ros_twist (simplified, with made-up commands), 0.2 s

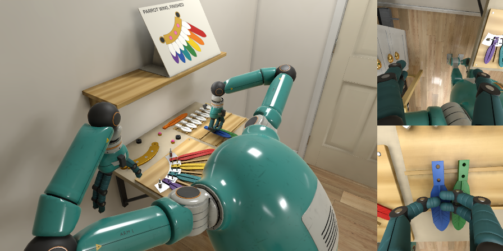R 375 -390 35, 2 1 -100, -3 -100 -1, 0, tips 0 -8 129, 12 7 130, -12 7 130. L 299 289 235, 0 0 -100, 0 -100 0, 126, tips 0 75 145, 12 -74 147, -12 -74 147. Base. Camera -172 605 774, 50 -69 -53, -82 -58 -2

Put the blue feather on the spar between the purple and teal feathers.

right_twist: {linear: {x: -0.003, y: -0.003, z: 0.001}, angular: {x: 0.00, y: 0.00, z: 0.00}}
right_gripper: {position: 0.000}
right_thumb: {thumb_x: 0.000, thumb_y: 0.000, thumb_z: 0.000}
right_index: {index_x: 0.000, index_y: 0.000, index_z: 0.000}
right_middle: {middle_x: 0.000, middle_y: 0.000, middle_z: 0.000}
left_twist: {linear: {x: 0.000, y: 0.000, z: 0.000}, angular: {x: 0.00, y: 0.00, z: 0.00}}
left_gripper: {position: 0.126}
left_thumb: {thumb_x: 0.000, thumb_y: 0.000, thumb_z: 0.000}
left_index: {index_x: 0.000, index_y: 0.000, index_z: 0.000}
left_middle: {middle_x: 0.000, middle_y: 0.000, middle_z: 0.000}
cmd_vel: {linear: {x: 0.000, y: 0.000}, angular: {z: 0.00}}
